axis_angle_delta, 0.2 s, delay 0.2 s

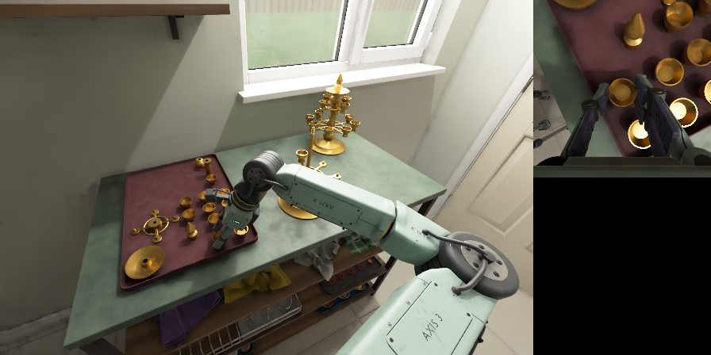R 610 117 37, 2 47 -88, 100 -5 0, 35. Base. Camera 242 -1 520, 79 -1 -62, -1 -100 0

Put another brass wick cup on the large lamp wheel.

position: 0.0 0.0 4.8; gripper: 2.8
base: 0.0 0.0 0.0
